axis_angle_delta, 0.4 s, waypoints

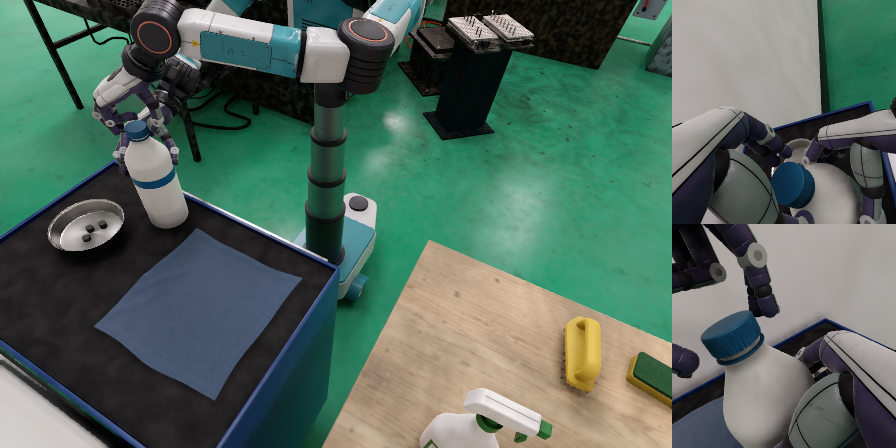R 588 -106 218, 54 68 -50, 78 -63 0, 80, tips 15 0 123, 21 98 121, 4 93 123, -13 91 120, -28 92 103. L 589 -102 312, 0 1 -100, -49 87 1, 54, tips 15 -13 122, 24 -82 123, 6 -82 123, -9 -32 78, -18 -33 69. Camera 978 517 779, -60 -28 -75, -48 88 5

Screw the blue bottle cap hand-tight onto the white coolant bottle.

right position: 0.0 0.1 -0.1; rotation: -0.99 0.13 -0.02 0.1; gripper: 6.5; thumb: 0.0 3.1 -0.3; index: 0.0 -1.0 0.2; middle: 0.0 -1.2 0.0; ring: 0.0 -0.5 0.0; little: 0.0 0.0 0.0
left position: 0.1 -0.1 0.0; rotation: -0.01 0.00 1.00 43.7; gripper: 5.5; thumb: 0.0 0.0 0.0; index: 0.0 0.0 0.0; ring: 0.0 0.0 -0.1; little: 0.1 0.0 0.0
